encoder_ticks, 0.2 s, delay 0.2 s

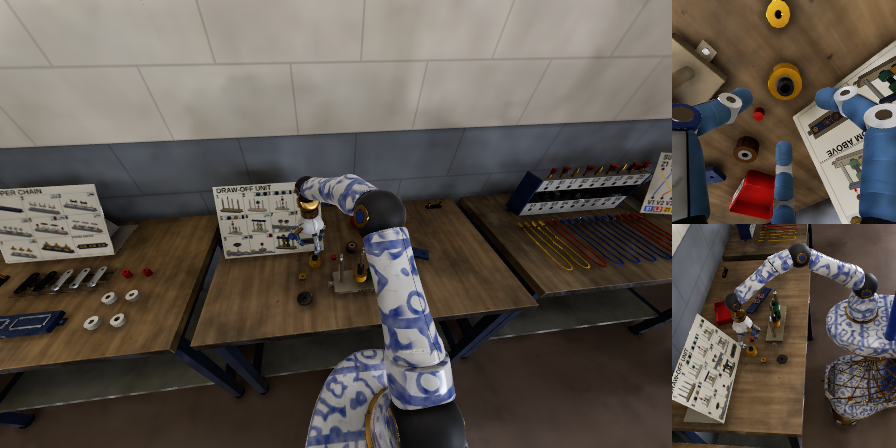R joints -5 49 25 71 -21 64 13, 600 187 985, 0 0 -100, 95 32 0, 63, tips 0 -40 147, 34 20 146, -34 20 146. Torso joints 591. Base. Camera 22 145 1621, 73 -6 -68, -8 -100 0
1992,2604,2333,2861,1812,2779,2190,63,0,-40,147,34,20,146,-34,20,146,591,0,0,2048

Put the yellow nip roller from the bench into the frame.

1987,2653,2316,2871,1800,2719,2194,63,0,-40,147,34,20,147,-34,20,146,591,0,0,2048
